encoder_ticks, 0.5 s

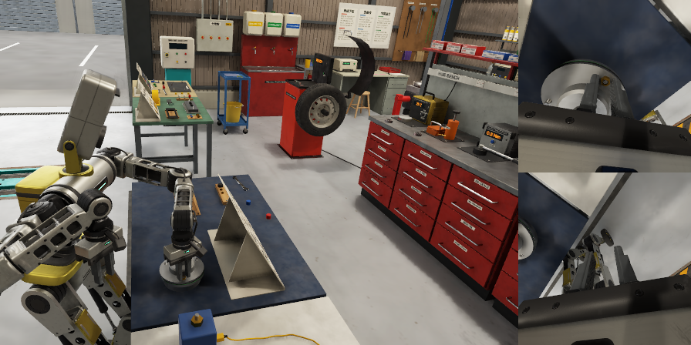R joints 110 87 -78 132 -66 113 -110, 263 -332 231, 0 0 -100, -35 -94 0, 29. L joints 84 -9 -87 70 83 -92 31, 416 -121 72, 0 0 -100, -74 -67 0, 18. Torso joints 400. Base. Camera 657 -1073 886, -2 91 -41, 100 5 6
3304,3044,1165,3547,1295,3337,791,29,3002,1950,1060,2848,2990,1004,2396,18,400,0,0,2048

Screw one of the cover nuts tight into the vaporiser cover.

3304,3043,1165,3547,1295,3336,791,29,3003,1950,1059,2848,2991,1005,2471,9,400,0,0,2048
